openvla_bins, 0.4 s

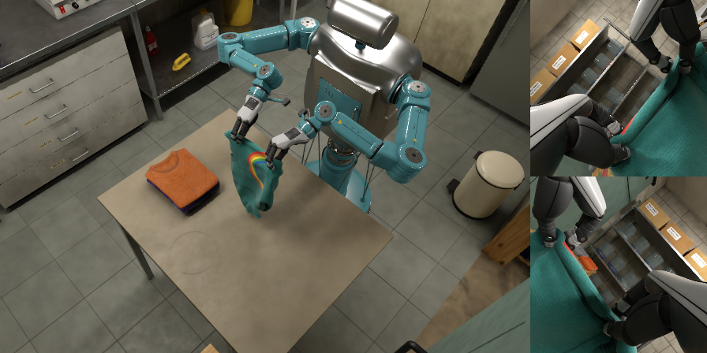R -82 -125 1368, -35 78 53, -41 38 -83, 1, tips 16 39 125, 21 55 126, 5 55 126. L 23 -40 1312, -35 78 52, 77 -7 63, 0, tips 13 -41 124, 22 -54 125, 3 -54 126. Base. Camera 1381, 2 -57 -82

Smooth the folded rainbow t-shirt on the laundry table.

128 128 128 128 128 128 0 128 128 128 128 128 128 128 128 128 128 128 128 128 128 128 0 128 128 128 128 128 128 128 128 128 151 53 128
